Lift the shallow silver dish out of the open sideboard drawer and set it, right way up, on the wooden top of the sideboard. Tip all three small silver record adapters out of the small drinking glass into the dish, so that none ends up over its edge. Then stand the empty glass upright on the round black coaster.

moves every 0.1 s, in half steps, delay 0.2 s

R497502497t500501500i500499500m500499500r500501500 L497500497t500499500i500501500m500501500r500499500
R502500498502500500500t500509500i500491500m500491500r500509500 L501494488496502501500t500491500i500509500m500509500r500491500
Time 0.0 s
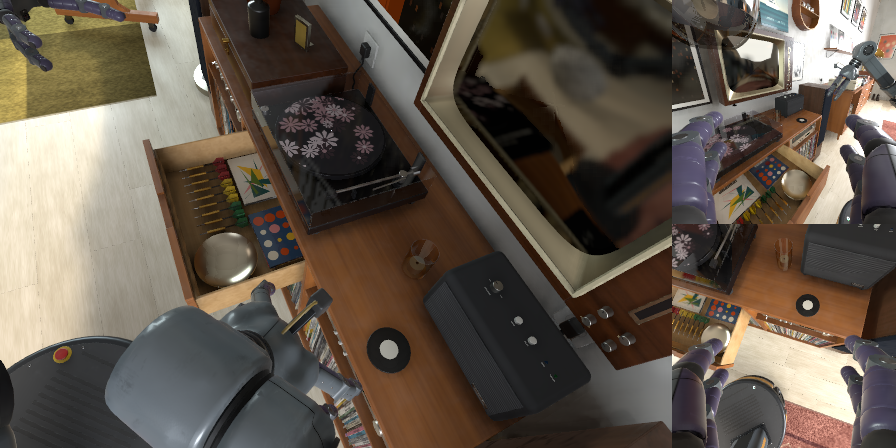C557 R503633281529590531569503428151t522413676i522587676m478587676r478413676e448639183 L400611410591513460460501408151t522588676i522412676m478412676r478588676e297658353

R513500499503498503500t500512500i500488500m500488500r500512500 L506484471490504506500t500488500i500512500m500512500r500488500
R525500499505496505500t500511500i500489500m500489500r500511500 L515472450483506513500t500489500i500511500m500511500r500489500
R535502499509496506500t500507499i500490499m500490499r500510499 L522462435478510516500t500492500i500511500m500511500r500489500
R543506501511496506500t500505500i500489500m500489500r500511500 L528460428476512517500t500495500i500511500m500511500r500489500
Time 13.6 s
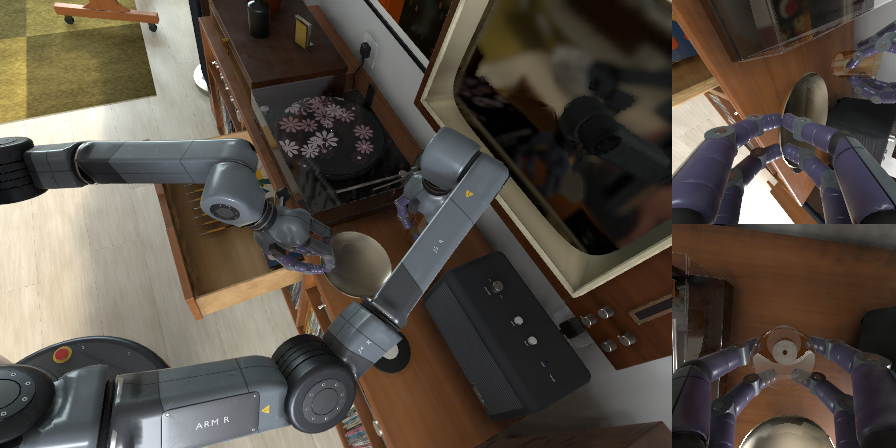C557 R572683366514599508554499416054t522464675i522537675m478518672r478482672e505648273 L518684341567574500574433501000t522505675i522489674m478491674r478507675e367653359

R496512499 L498548502
R496510499 L496532501500500498500
L496518501
Rt500522493i501467489m501500500r501500500 Lt501475485i500532483m500533481r500465477
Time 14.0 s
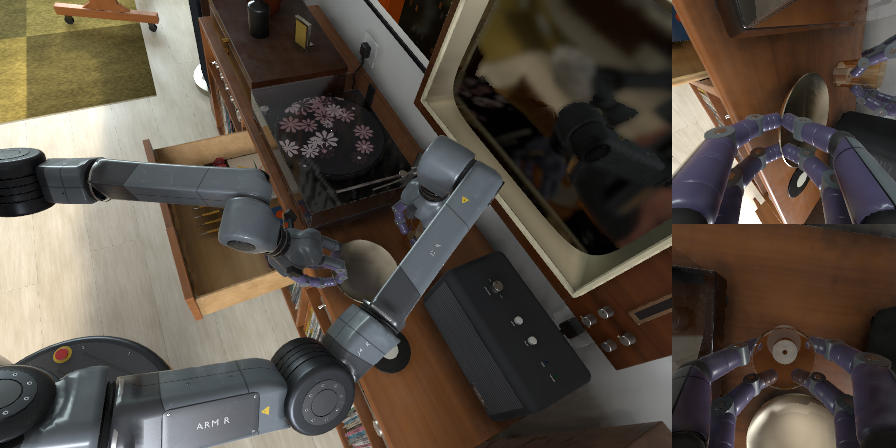C557 R573688366514599508554499416054t522464675i522537675m478518672r478482672e505649273 L524694340568573508573432509000t522505674i522489674m478491674r478507675e371655355

Lt501478486i500528485m500530483r500469480
Lt501475485i500533482m500535480r500465477
Rt499523493i501466488m501500500r501500500 Lt501472482i500537478m500539476r500462473
L496500499t501471480i500539476m500540474r500460471
hold
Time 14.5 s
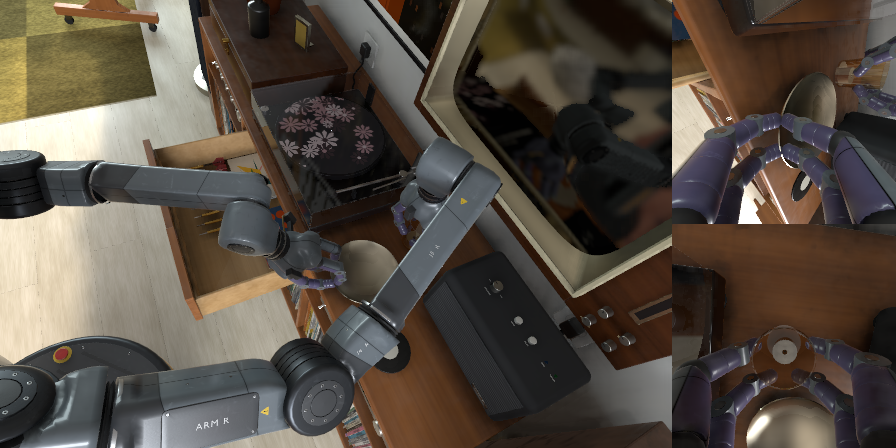C557 R572689366514599508554499416054t523463675i522537675m478518672r478482672e505650272 L524696340568573508573432509000t522504674i522488674m478490675r478506674e371656355

Rt500522493i501467488m501500500r501500500 Lt501471481
R497496497
hold
Rt500524492i501466487m501500500r501501500
hold
R497498497t500512497i500482495 Lt500485492i500521491m500522490r500478488
Rt500499500i500500501r500499500 L496498499t500501500i500501500m500501500r500499500
Rt500498500i500501500m500502500r500498500 L496496499t500501500i500499500m500499500r500501500
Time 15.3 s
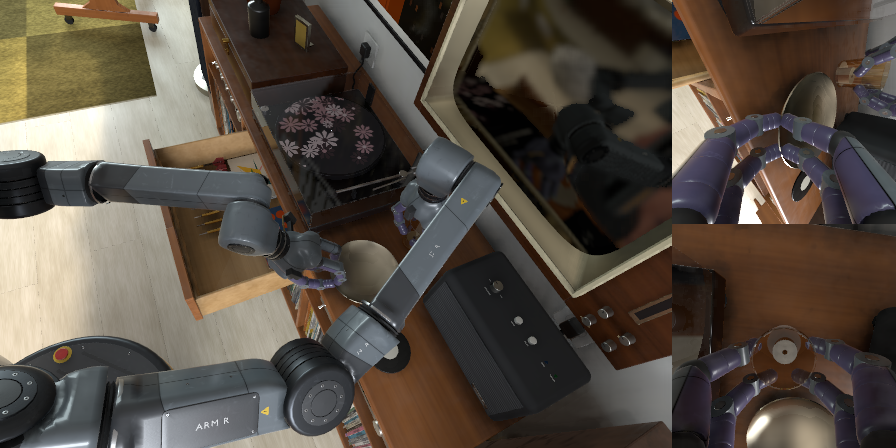C557 R572689366514599508554499416054t522464675i522537675m478518672r478482673e505650272 L524696340568573508573432508000t522504674i522488674m478490675r478506674e371656355

R497496497t500498500i500502500m500503500r500497500 Lt500502500i500497500m500498500r500502500
Rt500497500i500503500m500504500r500496500 L496494499t500502499i500497499m500498499r500503499
Rt500492500i500507500m500514501r500486501 L496494499t500509500i500493500m500494500r500508500
R497498497503498497500t500484501i500516501m500528503r500472503 L488488497t500510501i500492501m500492500r500508501
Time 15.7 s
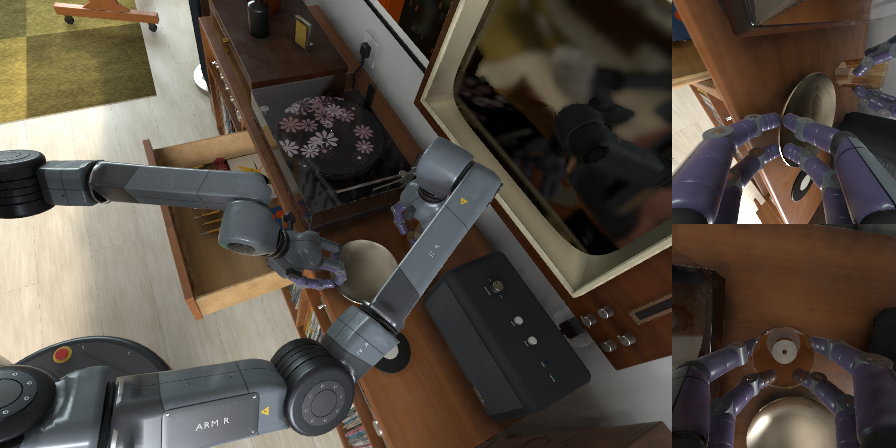C557 R572688366514599508554499416060t522460675i522540675m478521672r478479673e505650272 L524696340568573508573432509003t522508675i522486675m478487676r478509675e371655355

R497500497508496492500t500485501m500529503r500471503 L474478496m500492500r500507501
R497502495516494485500t500493501i500508500 L456468495i500498501m500498500
R497502493521492478500m500510500r500490500 L441464491i500502500m500502500
R497502493524492476500m500504500 L426468490i500504500
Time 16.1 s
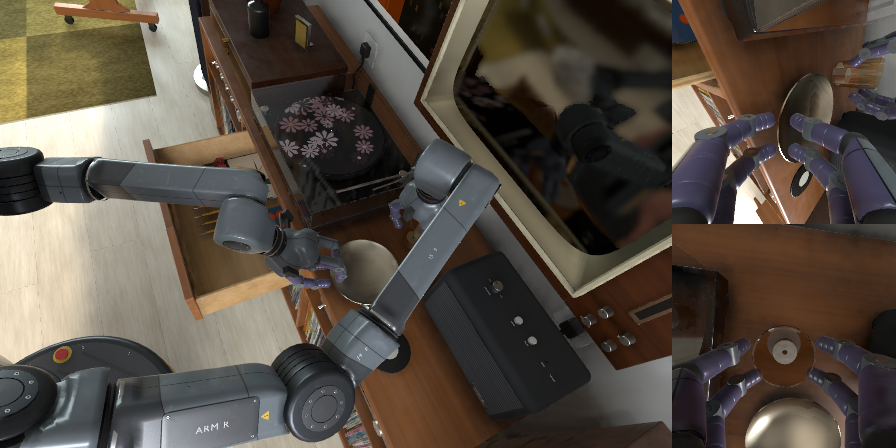C557 R572688366517598511556500417087t522446676i522553676m478544675r478456676e505651269 L521693340568573508573432509019t522517675i522479675m478480675r478516675e369655357

R497502495524490476500 L412476489e462512522
R495502495524490476500 L406482488
R495502495521492478500 L410486489t500501500
R497502493521492480500 L417486488
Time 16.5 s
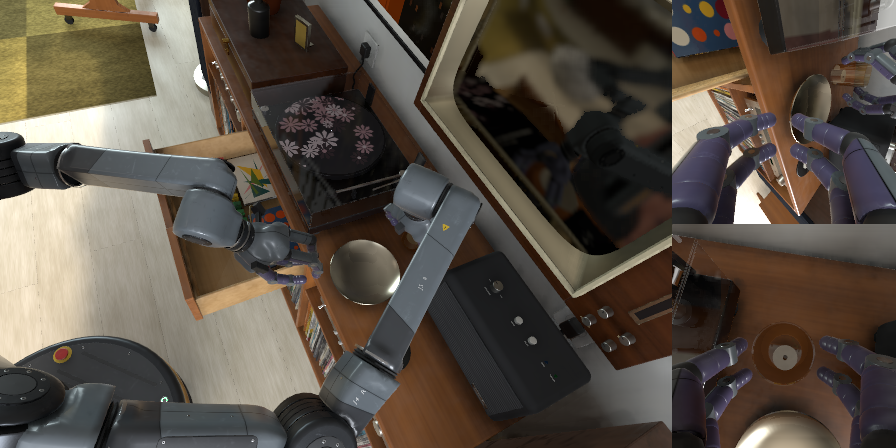C557 R573689366534589530562503422090t522445676i522554676m478554676r478446676e506651247 L503685337568573508572431509017t522518676i522481675m478482675r478518676e353658367

R499504494518492481500 L426488490
R498502491516494485500 L436490492
R499502487513494487500 L442492492
R496504489513494487500e492502472 L446492492
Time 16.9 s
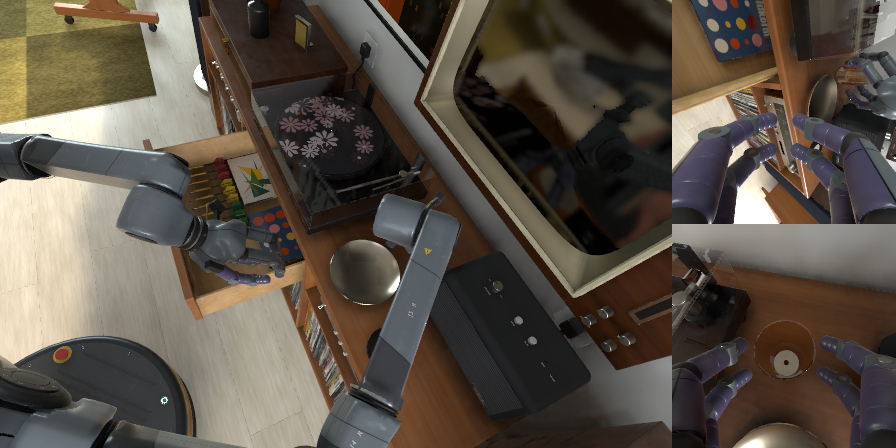C557 R573690366544579543567504426090t522445676i522555676m478554676r478446676e506646236 L487682335568573508572431509018t522519676i522482675m478482675r478518676e343658371

R493506492513494487500e486534479 L458494495
R492508492513494487500e483554484 L466496497
R495506495513494487500e480558487 L470496496
R495506495516494483500 L478498497
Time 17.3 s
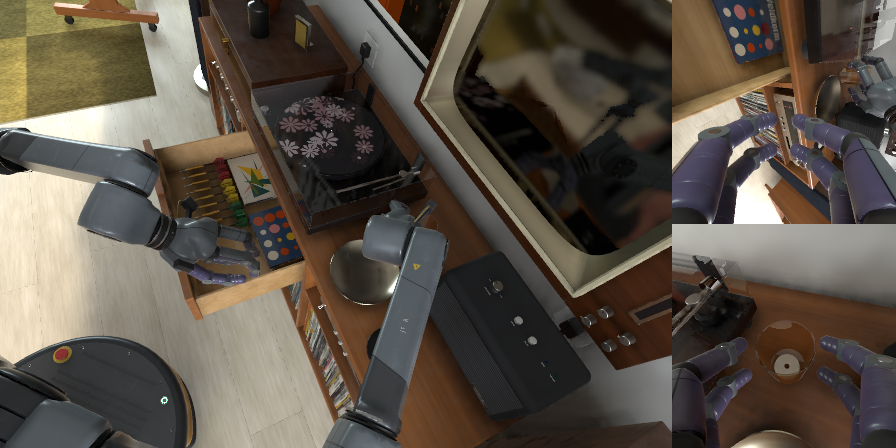C557 R573690366549569553571504430090t522445676i522555676m478554676r478446676e505643229 L476680334568573508572431509018t522519676i522482675m478482675r478518676e335659374

R495506497519492478500
R495510495521492478500 L496502499
R497510497521492478500
R494508499519492480500 L498500500
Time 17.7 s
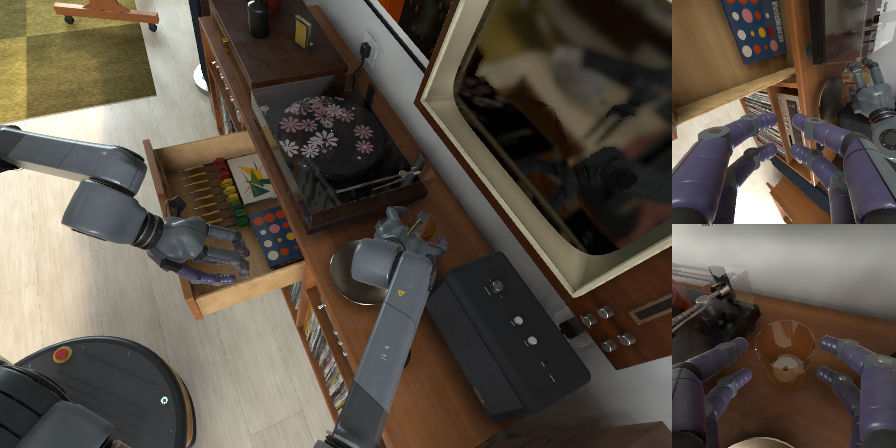C557 R573691366555552565575502434090t522445676i522555676m478554676r478446676e497659221 L472680333568573508573432509018t522519676i522482675m478482675r478518676e332659375

R494506499516494483500
R494504499510496490500
hold
hold
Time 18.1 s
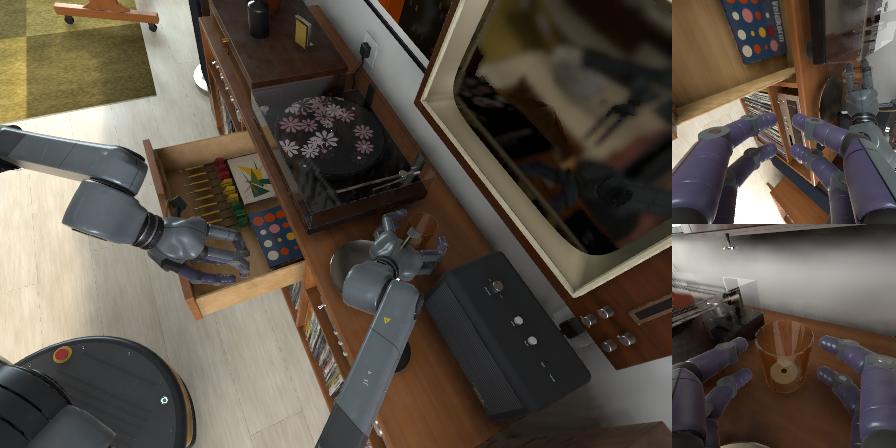C557 R574691366558537573579500438090t522445676i522555676m478554676r478446676e492666218 L472680333568573508573432509018t522519676i522482675m478482675r478518676e332659375

hold
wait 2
R494502501
R491502502
hold
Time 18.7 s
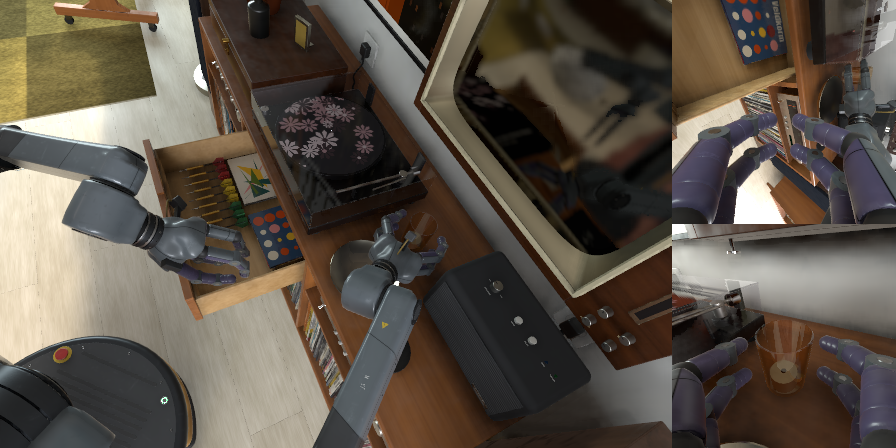C557 R574692366558535574579500439090t522445676i522555676m478554676r478446676e491667218 L472680333568573508573432509018t522519676i522482675m478482675r478518676e332659375

hold
Rt500501500i500498500m500498500r500502500
Rt500510500i500490500m500490500r500510500
Rt500511500i500488500m500488500r500512500
Rt500511499i500488500m500488500r500512500
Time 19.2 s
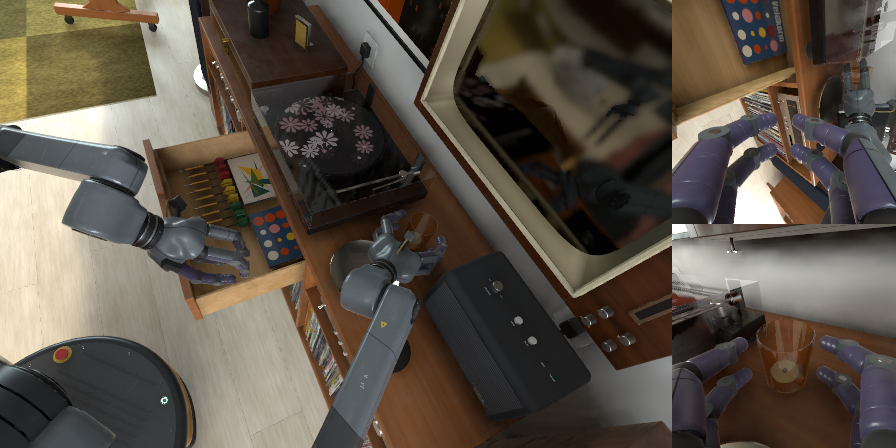C557 R573692366558535574579500439088t522446676i522554676m478553676r478447676e491667218 L472680333568573508573432509018t522519676i522482675m478482675r478518676e332659375

Rt500512499i500488500m500488500r500512500
Rt500512500i500498500m500488500r500512500
Rt500501500i500497500m500498500r500502500
Rt500512497i500478495m500480495r500518495
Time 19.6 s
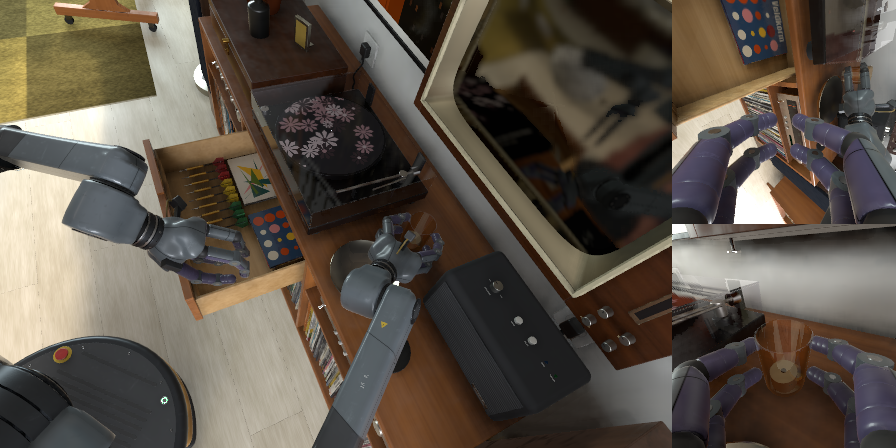C557 R573692366558535574579500439060t522461676i522541676m478538676r478462676e491667218 L472680333568573508573432509018t522519676i522482675m478482675r478518676e332659375

Rt500525491i500459486m500462486r500535487
Rt500532489i500452481m500454481r500544482
Ri500454481r500543482
Ri500454482m500456482r500542483
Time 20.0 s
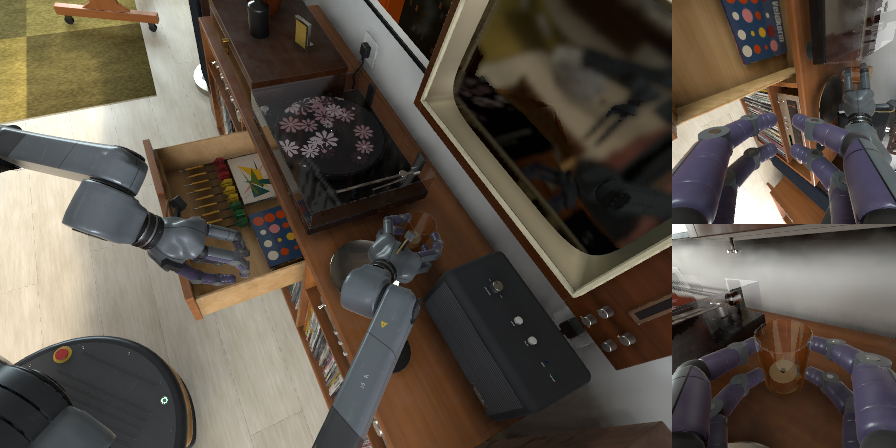C557 R573692366558535574579500439057t522462675i522539675m478536675r478465675e491667218 L472680333568573508573432509018t522519676i522482675m478482675r478518676e332659375

R496500501
hold
hold
hold
R494496499
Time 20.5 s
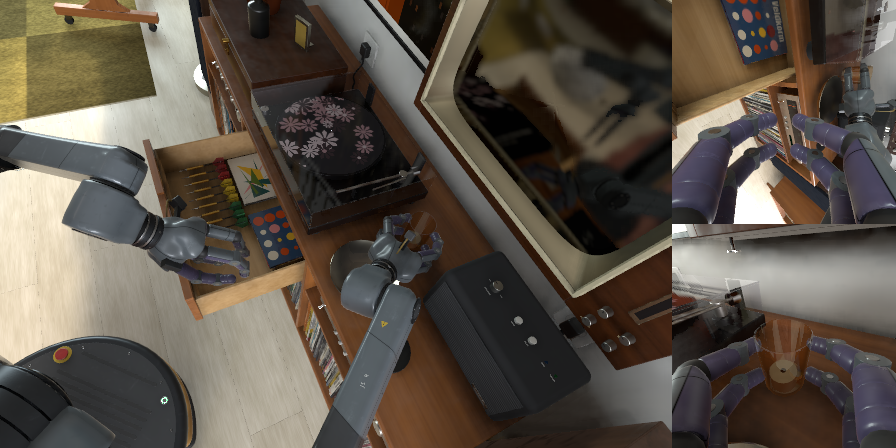C557 R573692366557535574579500439057t523462675i522538675m478536675r478465675e491667218 L472680333568573508573432509018t522519676i522482675m478482675r478518676e332659375

R494482499
R494462501
R487440495
R481426484
R476436476
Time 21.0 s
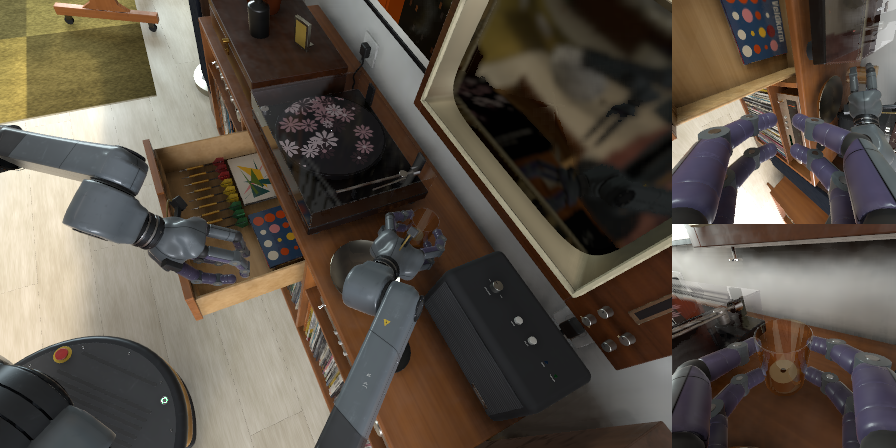C557 R573685365558535574579500439056t523462675i522538675m478536675r478465675e492665217 L472680333568573507573432509018t522519676i522482675m478482675r478518676e332659375

R473456474500500498500
R480476481
hold
hold
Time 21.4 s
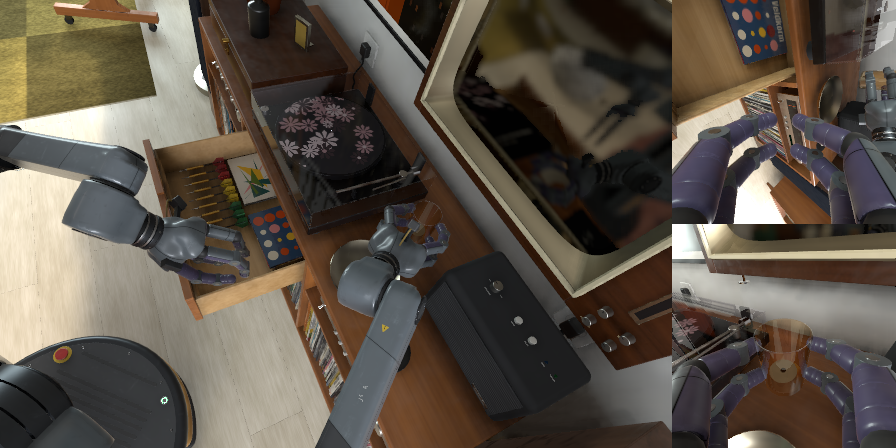C557 R569674361558534574579499439056t523463675i522538675m478536675r478465675e490665213 L472680333568573507573432509018t522519676i522482675m478482675r478518676e332659375

hold
R481500492500498508500
R463500484500494518500
R446502476500492529500
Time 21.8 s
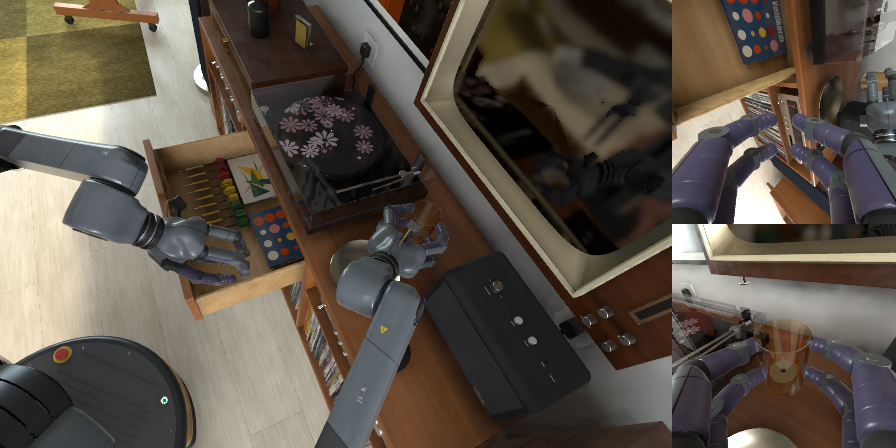C557 R568674360557536574579502439056t523463675i522538675m478536675r478465675e489665212 L472680333568573508573432509018t522519676i522482675m478482675r478518676e332659375

R431504471500490537500
R418506464498488545500
R409508460497486551500
R403508456499484553500
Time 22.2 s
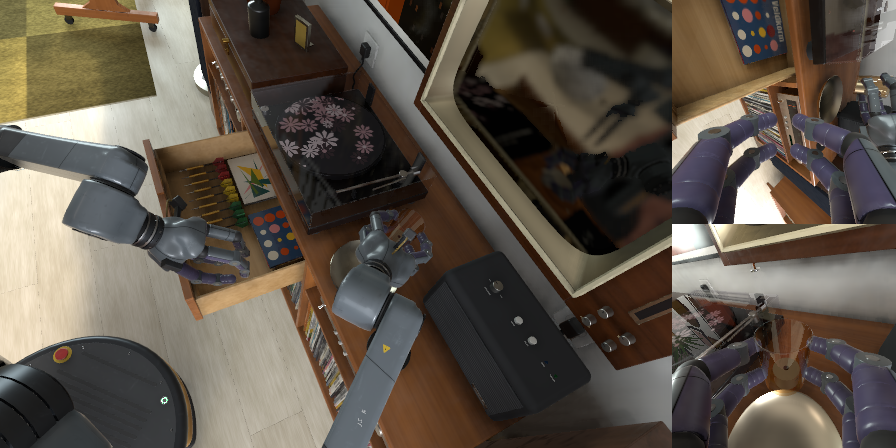C557 R556676354543547577580519444056t523463675i522539675m478536675r478466675e486665207 L472680333568573507573432509018t522519676i522482675m478482675r478518676e332659375

R403510456498484555500
R405510457498484555500
R407510457498486555500
R414510461498486549500
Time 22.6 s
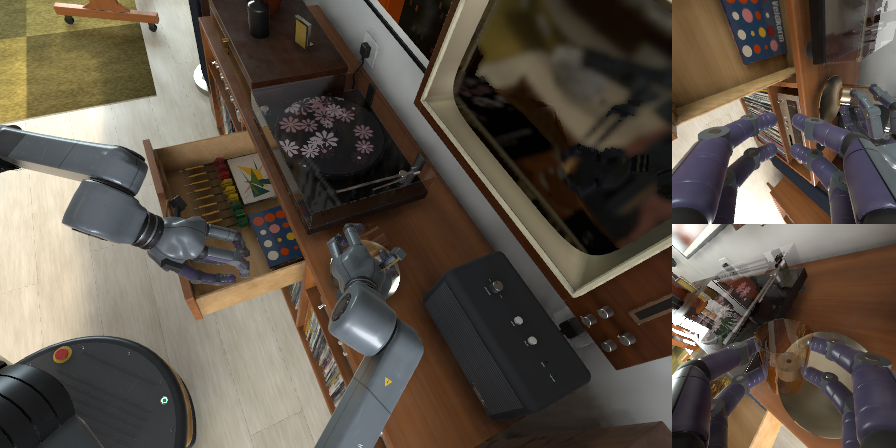C557 R535678345512560579572550451056t523463675i522539675m478535675r478466675e478668202 L472680333568573507573432509018t522519676i522482675m478482675r478518676e332659375

R427508468499488543500
R444508475499490533500e496504499
R459506481499492522500e502500500
R476502489499496514500
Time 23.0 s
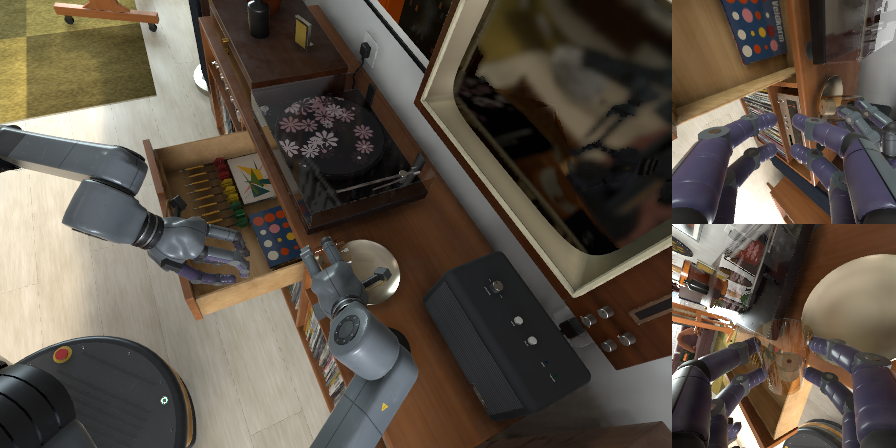C557 R517680337485560578555571456056t523463675i522539675m478535675r478466675e472672199 L472680333568573507573432509018t522519676i522482675m478482675r478518676e332659375

hold
R496500499
hold
hold
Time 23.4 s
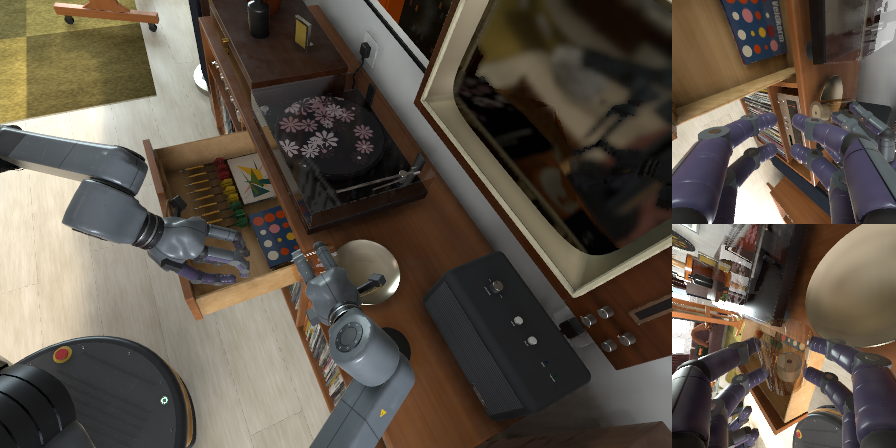C557 R513681335478559578550575457056t523463675i522539675m478535675r478466675e471672197 L472680333568573508573432509018t522519676i522482675m478482675r478518676e332659375

hold
hold
R498498498
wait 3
R500500502499504506500
R503502507499510514500
R505502513497516524500
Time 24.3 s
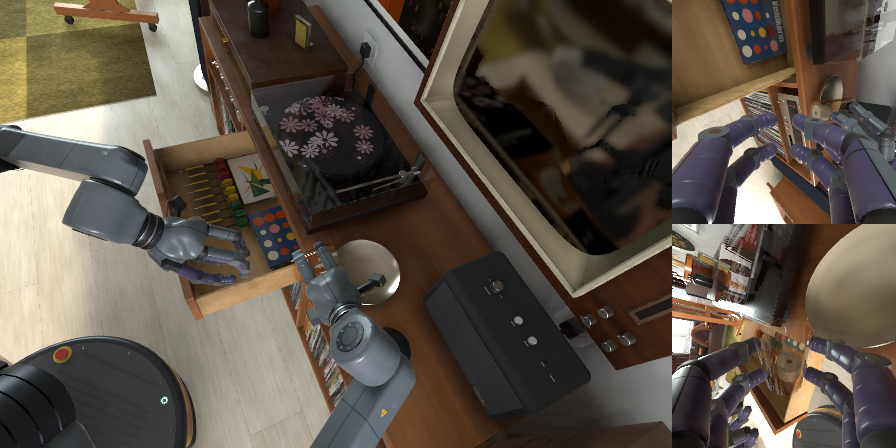C557 R513681335478559577550575457056t523463675i522539675m478535675r478466675e471672197 L472680333568573508573432509018t522519676i522482675m478482675r478518676e332659375

R507502516493522531500
R510502521492526537500
R511504523491530541500
R513504523493530541500
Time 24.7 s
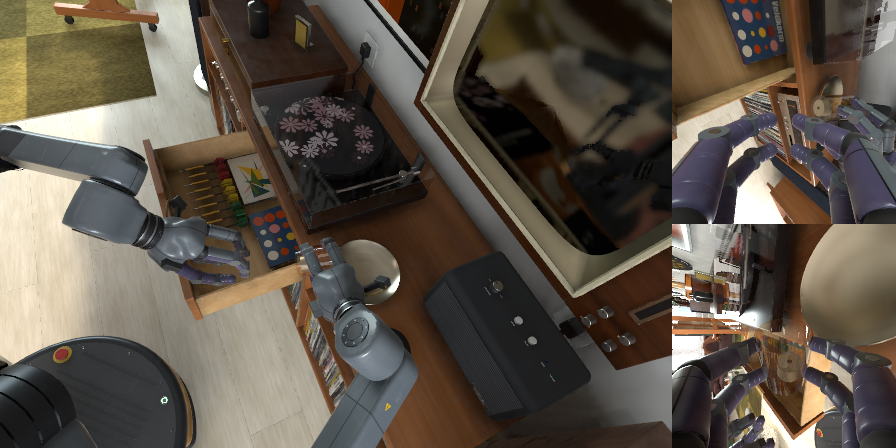C557 R515681338477558578531581449056t523463675i522539675m478535675r478466675e473671199 L472680333568573508573432509018t522519676i522482675m478482675r478518676e332659375

R514502519493528540500
R513498515496526536500
R512498511497522532500
R510498508498518528500
